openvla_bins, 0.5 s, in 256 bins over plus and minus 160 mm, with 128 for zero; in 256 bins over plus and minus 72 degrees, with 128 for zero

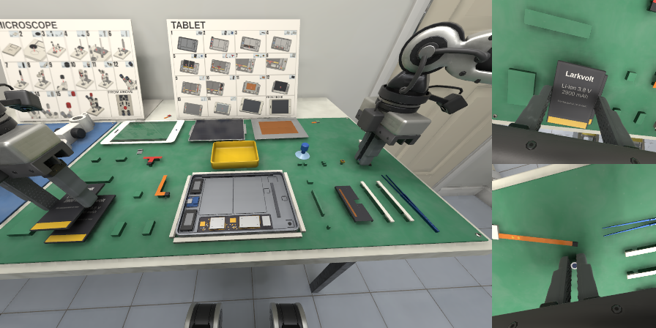R 274 -16 382, 0 75 67, 5 67 -74, 9. L -291 58 266, 9 74 66, 100 -9 -3, 57. Base. Head 0 41. Camera 261, 0 -75 -66

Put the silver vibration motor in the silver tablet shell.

128 128 128 128 128 128 19 222 116 142 127 124 131 124 128 128 128 128 128
